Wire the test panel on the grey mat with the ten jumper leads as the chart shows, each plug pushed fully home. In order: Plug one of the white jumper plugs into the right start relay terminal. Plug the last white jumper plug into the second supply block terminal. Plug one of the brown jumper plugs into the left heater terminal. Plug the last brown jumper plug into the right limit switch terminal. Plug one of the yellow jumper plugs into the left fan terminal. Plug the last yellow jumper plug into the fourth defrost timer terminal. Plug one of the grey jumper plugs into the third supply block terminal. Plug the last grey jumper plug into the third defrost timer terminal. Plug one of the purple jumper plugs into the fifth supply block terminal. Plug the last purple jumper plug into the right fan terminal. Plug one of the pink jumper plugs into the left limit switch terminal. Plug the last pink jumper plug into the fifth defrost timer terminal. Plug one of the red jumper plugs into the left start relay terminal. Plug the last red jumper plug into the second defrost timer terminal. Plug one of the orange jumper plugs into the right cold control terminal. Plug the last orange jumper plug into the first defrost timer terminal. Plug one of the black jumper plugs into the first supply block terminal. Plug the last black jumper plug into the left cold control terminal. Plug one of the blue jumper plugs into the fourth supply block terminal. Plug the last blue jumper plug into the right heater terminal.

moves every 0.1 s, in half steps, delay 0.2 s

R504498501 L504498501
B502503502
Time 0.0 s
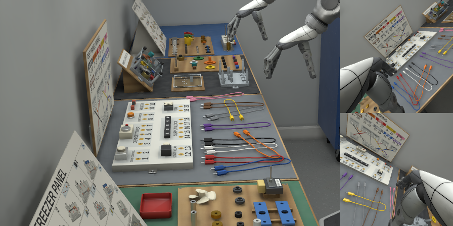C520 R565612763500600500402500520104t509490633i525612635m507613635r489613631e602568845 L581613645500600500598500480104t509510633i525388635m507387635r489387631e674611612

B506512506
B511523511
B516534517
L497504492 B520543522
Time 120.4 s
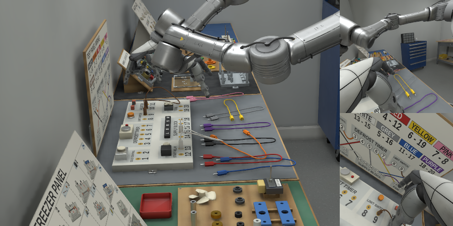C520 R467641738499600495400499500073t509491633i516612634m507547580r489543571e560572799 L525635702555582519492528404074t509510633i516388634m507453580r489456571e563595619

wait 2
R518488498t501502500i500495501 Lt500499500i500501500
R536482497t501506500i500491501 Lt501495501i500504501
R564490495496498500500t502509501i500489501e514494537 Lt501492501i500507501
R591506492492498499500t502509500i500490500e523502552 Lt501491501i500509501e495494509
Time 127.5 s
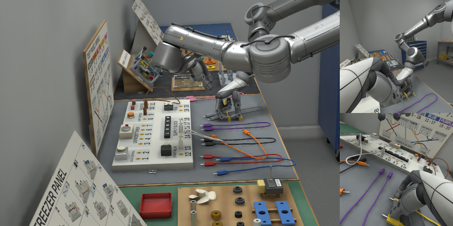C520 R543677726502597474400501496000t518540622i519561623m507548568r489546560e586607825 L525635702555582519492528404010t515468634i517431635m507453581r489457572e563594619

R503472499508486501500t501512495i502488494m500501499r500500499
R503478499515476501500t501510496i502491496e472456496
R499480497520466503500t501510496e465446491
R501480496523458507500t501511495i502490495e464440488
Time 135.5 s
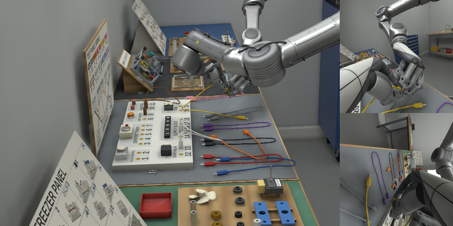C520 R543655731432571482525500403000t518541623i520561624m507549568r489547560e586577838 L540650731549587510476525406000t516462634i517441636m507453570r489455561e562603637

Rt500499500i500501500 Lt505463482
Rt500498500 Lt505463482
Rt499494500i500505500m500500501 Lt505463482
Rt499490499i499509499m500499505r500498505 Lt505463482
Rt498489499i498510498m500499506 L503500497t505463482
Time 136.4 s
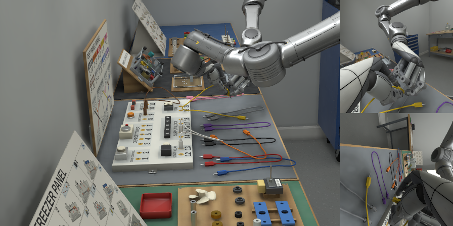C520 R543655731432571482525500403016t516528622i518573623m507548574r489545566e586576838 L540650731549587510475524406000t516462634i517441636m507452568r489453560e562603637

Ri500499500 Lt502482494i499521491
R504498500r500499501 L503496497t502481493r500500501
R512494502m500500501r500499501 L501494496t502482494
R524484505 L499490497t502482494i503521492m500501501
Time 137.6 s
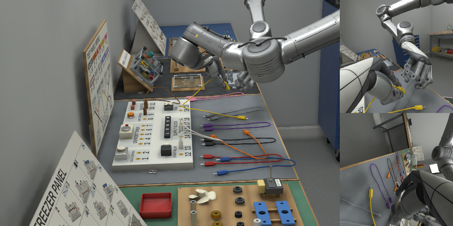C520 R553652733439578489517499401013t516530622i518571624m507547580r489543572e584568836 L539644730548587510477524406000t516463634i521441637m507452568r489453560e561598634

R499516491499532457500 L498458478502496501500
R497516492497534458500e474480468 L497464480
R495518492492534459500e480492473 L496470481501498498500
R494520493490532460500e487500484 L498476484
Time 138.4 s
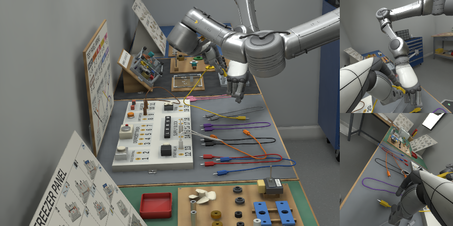C520 R553661730497600501469500405013t516530622i518571624m507547580r489543572e573561825 L536629722548587514482525405000t516463634i521441637m507452568r489453560e561592625

R501520498489514483500e503530503 Lt505481494
R501516498495508492500 Lt506481494
R501508498 Lt506481494
Lt506481494
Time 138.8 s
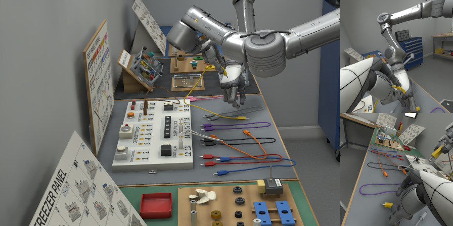C520 R553667729521597488450500414013t516530622i518571624m507547580r489543572e574567826 L536627720548587514482525405000t516463634i521441637m507452568r489453560e561591623

Lt507481493
Lt507481493
R505500498500494500500 L503498499499500502500t507481493
R508506495500484500500 Lt507482494i501521491
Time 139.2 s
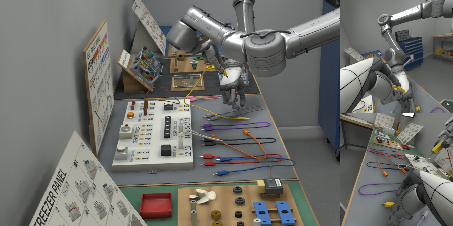C520 R553668729522597487448500414013t516530622i518571624m507547580r489543572e574568826 L536627720548587514482525405000t516462634i521440637m507452568r489453560e561591623

R512514492500474500500 Lt507482494
R512520490501464503500 Lt507481494
R510522491501462503500 Lt508481493i504520492
R507520492500466500500 Lt508481493
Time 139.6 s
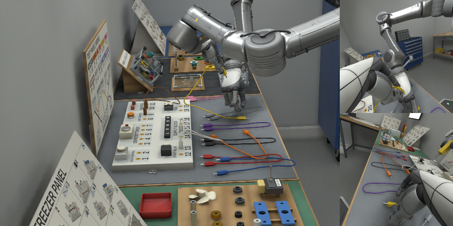C520 R554670728524596489458500409013t516530622i518571624m507547580r489543572e571566822 L536627720547587513482524405000t516463634i517440636m507452568r489453560e561591623

R506520496501474498500 Lt507481493i501521491
R505520498503484499500 Lt508482494i498522490
R505518498 Lt508482494i494522489
R504514500500498500500 Lt509482494i496522490
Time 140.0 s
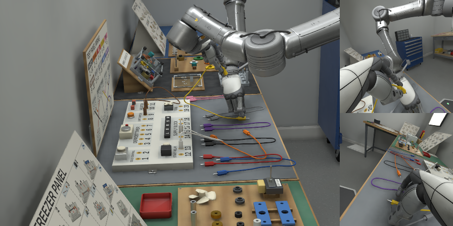C520 R556675727525597495482500402013t516530622i518571624m507547580r489543572e564562810 L536627720547587513482524405000t517461634i527442637m507452568r489453560e561591623

R504510500 Lt509481493i502520492
R503504499 Lt509480493i503519493
Lt509481494
Lt509482494i504520492
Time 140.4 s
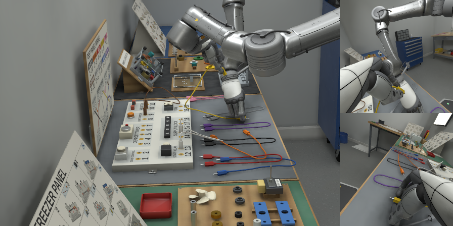C520 R556678727526597496485500401013t516530622i518571623m507547580r489543572e563564808 L536627720547587513482524405000t516463634i517440636m507452568r489453560e561591623

Rt500504499i500497499m500500499r500500499 Lt509482494
Rt500507499i501494498m500500496r500500497 Lt509482494
Rt500508498i501492497r500500497 Lt509482494i502521491
Rt499497501i499503501m500500502r500500501 Lt509482494i501522491
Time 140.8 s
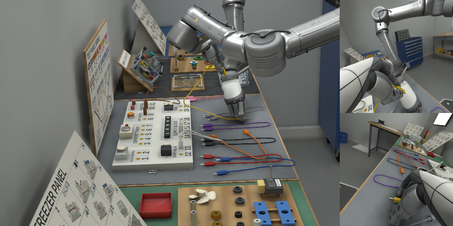C520 R556678727525597496485500401011t516531622i518570623m507547580r489543571e563564808 L536627720547587513482524405000t516462634i519440637m507452568r489453560e561591623

Rm500500502 Lt509482494
Ri499505502m500500502 Lt509482493i497522490
Rm500500501 Lt509482494i501521491
Ri500502501 Lt509482494
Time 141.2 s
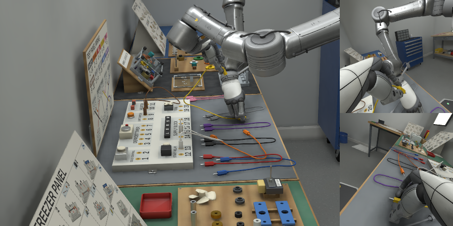C520 R556678727526597496485500401009t517533622i518569623m507547579r489543571e563564808 L536627720547587513482524405000t516462634i520440637m507452568r489453560e561591623

Lt509482494i499522491
Ri500501501 Lt509482494
Rt501503501i500497501 Lt509482494
Rt501504500i500496500 Lt509481494i501521492
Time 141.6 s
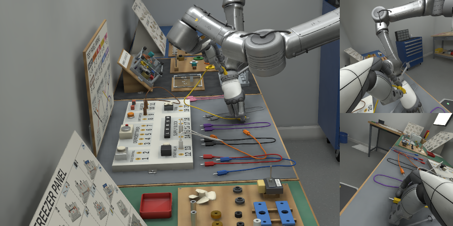C520 R556678727525597496485500401011t517531622i518570623m507547580r489543571e563564808 L536627720547587513482524405000t516462634i522441637m507452568r489453560e561591623

Rt501505500i500495500 Lt509481494i502520492
Rt501505500i501495500 Lt510481493
Rt501505500i501495500 Lt510481493
Rt501505500i501495500 Lt509481493
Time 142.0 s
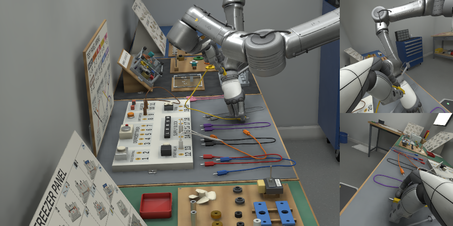C520 R556678727525597496485500401006t517535622i518567623m507547580r489543571e563564808 L536627720547587513482524405000t516462634i517440637m507452568r489453560e561591623

Rt500501499i500499499 Lt509481494
Rt500505498i500496498m500500499r500500499 Lt509482494
Rt500505498m500500497r500500497 Lt509482494
Rm500500496 Lt509481493
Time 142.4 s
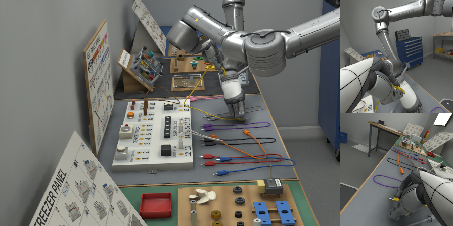C520 R556678727525597496485500401001t518538623i519564624m507547580r489543571e563564808 L536627720547587513482524405000t516462634i517440637m507452568r489453560e561591623

Rt500504499r500500497 Lt509481493
Rt500504499m500500497r500501498 Lt509481494
Rt500504499r500501498 Lt509481494
Ri501495498 Lt509481494
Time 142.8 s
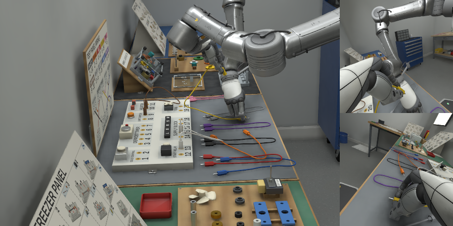C520 R556678727525597496485500401001t518539622i519564623m507547576r489543567e563564808 L536627720547587513482524405000t516462634i517440637m507452568r489453560e561591623

Lt509481494
Lt509481493
Lt509481493
Lt509481493
Rt500505499 Lt509482494
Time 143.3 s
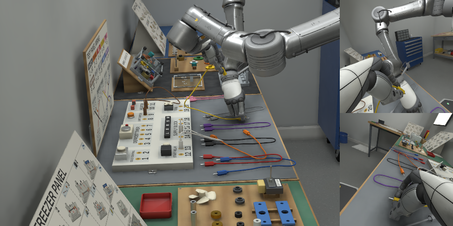C520 R556678727525597496485500401000t518539622i519564623m507547574r489544566e563564808 L536627720547587513482524405000t516462634i517440637m507452568r489453560e561591623

R503494499t500505499 Lt509482494
R503488499t500504498m500500501r500500501 Lt509482494
R502480501t500504498 Lt509482494
R502474501t500505498i501496499 Lt509482494
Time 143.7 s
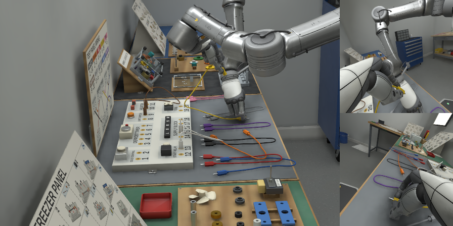C520 R556677727525597496485500401000t518540622i519562623m507547574r489544566e563564808 L536627720547587513482524405000t516462634i517440637m507452568r489453560e561591623

R501464503500502504500t500505499i501495499 L497490503499494502500t509482494
R500452504502502511500t500506498i501494498m500501499r500500498 L485478511497486507500t509482494
R495438513502504516500t500507497i501493497m500501498r500501497 L467482524497476514500t509482494
R490428522504504519500t500509497i501492497m500501497 L453498538493464519500t509481493
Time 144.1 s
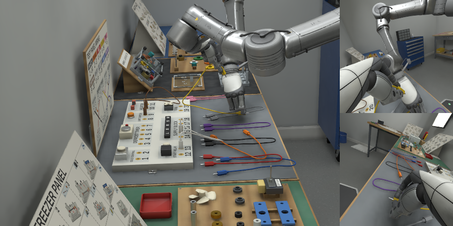C520 R556671727523597497484500401000t518540622i519562623m507547575r489544567e564559809 L535626721546588514485524404000t516462634i517440637m507452568r489453560e561591623

R485426533505504521500t500509497i501491496 L442516544490456520500t509477491i504525489e492478510
R478428541505506521500t500510497 L437526547490452522500t510473490i506528487
R473436548505506521500t501512496i502490495 L438536545487450523500t510470487i506532484
R469442552505504521500t501512495i502489495m500499501 L444542545485452522500t510466485i507535481
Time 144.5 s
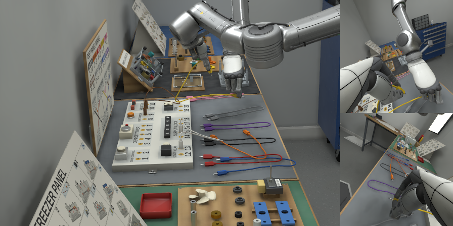C520 R552656733508600499481500402000t518540622i519562623m507548572r489545564e570548818 L523628729530593518509517402000t516462634i519440637m507452568r489453560e559586624

R465448557505504521500t501513494i502488494 L449550543484452520500t511463482i509538479
R464454559507506522500t501514494i502487493 L450554541482450519500t511463481i509538478
R461462562507506522500t501514494i503486493m500501499 L458560537481452516500t511462481
R459466561507506522500t501513495i503488494m500501497r500501498 L464562531480454514500t511463481
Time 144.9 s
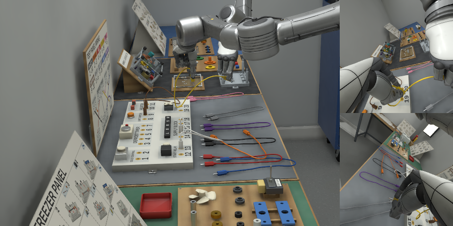C520 R545645744493600501478500403000t518541623i519562624m507547573r489545564e580537827 L511636737514598515537509408000t516462634i517441636m507452568r489453560e557583630

R462474560507506522500t501512495i502488494r500501497 L474560522483462511500t511463482
R465482557505504519500t501512495m500500497 L484556513488472508500t511463482
R471494547505504515500t501512495 L492550505493482506500t511463482
R480502531504502512500t501512494r500500499 L497542501t511463482
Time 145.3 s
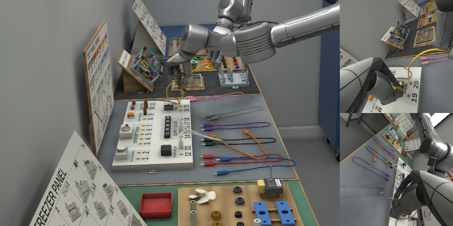C520 R535638758477597506473500404000t518541623i520562624m507548570r489546562e590534836 L502650744503600503564500423000t517462634i517440636m507452568r489453560e556589644

R490504515503502508500t501512494m500501499 L501528498t511463482
R498502506t501512494 Lt510468485i507534482
Rt501513495 L503500499499500502500t509475490i505527488m500499499r500500499
Rt500513495 Lt509483494i504520492
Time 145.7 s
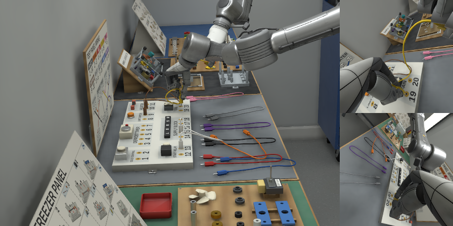C520 R530638766469595509471500404000t518541622i519562624m507549568r489546560e594537840 L500659745501600500570499429000t517462634i517440636m507452568r489453560e558595648

Rt500513495 Lt509482494
Rt500513494 Lt509483494i501522490
Rt500513494 Lt502482494i496521491
Rt500513494 L501500496503500503500t502481494m500501501r500500501
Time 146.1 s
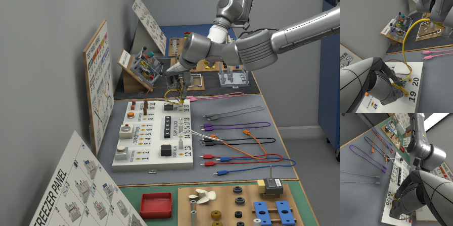C520 R530638766469594510471500404000t518541623i519562624m507549568r489546560e594537841 L500659745500600499570499429000t517462634i525441637m507451567r489453559e558595648

Rt500513495 L498508493509500514500t502481494
Rt500513495 L498514493512500520500t502480494
Rt500513495 L500514494508500512500t502477492i504524490
Rt500513494 L501512496t503473490i505527488
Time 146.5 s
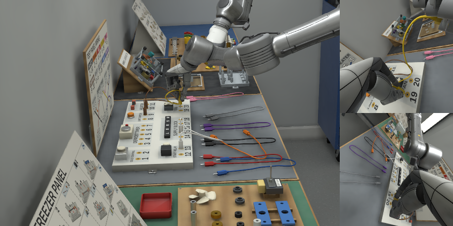C520 R530638766469595509471500404000t518541623i519562624m507549568r489546560e594537841 L499661745494600503570507429001t516463635i518441636m507452568r489453560e559598646

Rt500512494 L503510499t502478492i504524490
Rt500512494 L503508499t502480493i504521492
Rt500513495 L503508497t502479493i504522491
R501498496t500513495 L502510494t503476491i505526489
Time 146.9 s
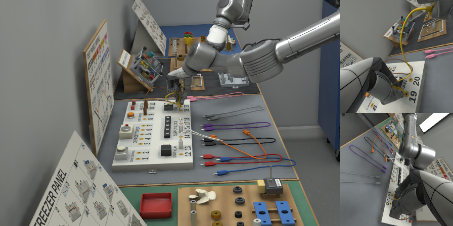C520 R530638766469594510471500404000t518541623i519562624m507549568r489546560e594537841 L499663745490599506570511429001t516463635i517441636m507452568r489453560e561603645

Rt500513495 Lt503472488i506530486
Rt500513494 Lt504468486i507533483
Rt500513494 L501508498500500500500t504465484i507537481
Rt500513494 Lt505462482i508540478
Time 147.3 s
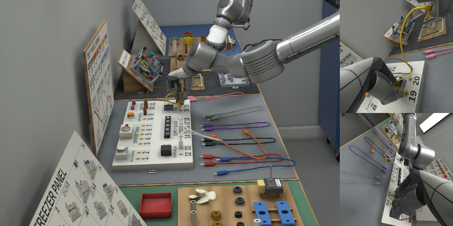C520 R530638766469594510471500404000t518541623i519562624m507549568r489546560e594537840 L499663744490599506570511429000t516462634i517441636m507452568r489453560e561603645

Rt500513495 Lt505461481i508540477
Rt500513495 Lt505461481
Rt500513494 L501502496t505461481i508541477
Rt500513494 L503494497t505461481
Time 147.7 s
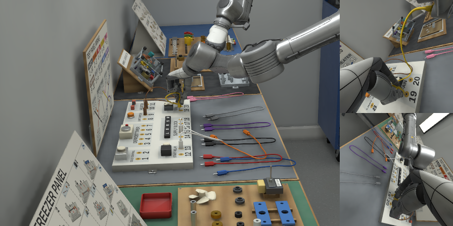C520 R530638766469594510471500404000t518541623i519562624m507549568r489546560e594537840 L499663745490599506569512429000t516462634i518441637m507452568r489453560e561603645

Rt500513494 L503488497t505461481
Rt500513494 L501482496t504466485i507537481
Rt500513494 L503482497t503473490i505529487m500499499r500500499
Rt500513494 L505486498t502480493i504522491
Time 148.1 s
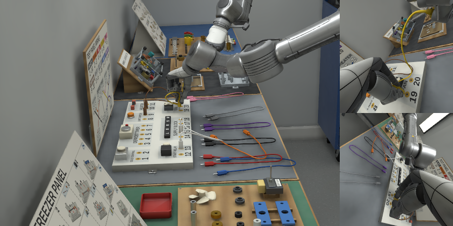C520 R529638766469595510471500404000t518541623i519562624m507549568r489546560e594537840 L499662744490599506570511429000t516462634i518441637m507452568r489453560e561603644

Rt500513494 Lt502480493
Rt500513495 L501498498t502479493
Rt500513495 Lt502479493
Rt500513494 Lt502479493r500500501
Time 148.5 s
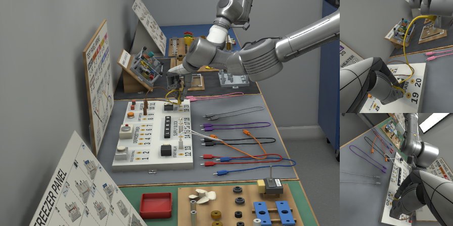C520 R530638766469594510471500404000t518541623i519562624m507549568r489546560e594537840 L499660744490599506570511429001t516463635i517441637m507451567r489453559e561601644

Rt500513494 L503500499499500497500t502478493i504521492m500501501
Rt500513494 L504504501497500492500t502478493e494482517
Rt500513494 L506508502496500488500t502478493
Rt500513494 L504508501t503477492i505525490
